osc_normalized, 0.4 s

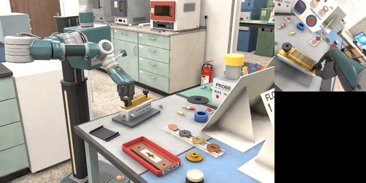R 439 -199 111, 0 0 -100, 99 -11 0, 13, tips 14 26 125, 16 64 126, 7 45 69, -10 41 63, -21 40 56. Base. Camera 1084 -1032 524, -54 77 -34, 82 57 -2

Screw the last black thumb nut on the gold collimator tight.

[0.000, 0.000, 0.000, 0.000, 0.000, 0.000, 0.67, -0.080, -0.001, 0.000, 0.072, 0.001, 0.000, 0.000, 0.000, 0.000, 0.000, 0.000, 0.000, 0.000, 0.000, 0.000, 0.000, 0.000, 0.000]
